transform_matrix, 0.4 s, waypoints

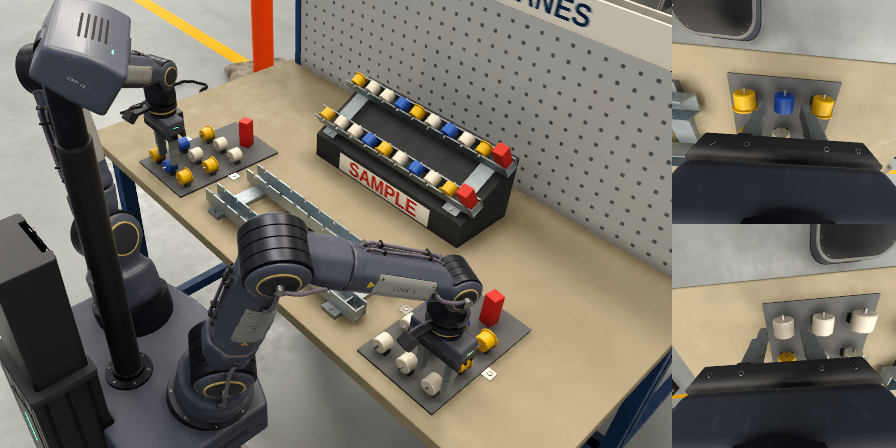R 340 -440 60, 0 0 -100, -1 100 0, 46. L 332 421 60, 0 0 -100, -1 100 0, 46. Base. Camera -319 -851 1025, 53 55 -65, 74 -67 4
right matrix: -1.000 -0.009 -0.002 0.340 -0.009 1.000 -0.001 -0.440 0.002 -0.001 -1.000 0.060; gripper: 0.046
left matrix: -1.000 -0.006 -0.001 0.332 -0.006 1.000 0.000 0.421 0.001 0.000 -1.000 0.060; gripper: 0.046
base: 0.000 0.000 0.000

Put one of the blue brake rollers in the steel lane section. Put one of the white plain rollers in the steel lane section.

right matrix: -1.000 -0.009 -0.003 0.340 -0.009 1.000 0.000 -0.441 0.003 0.000 -1.000 0.032
left matrix: -1.000 -0.007 -0.003 0.333 -0.007 1.000 0.000 0.422 0.003 0.000 -1.000 0.031
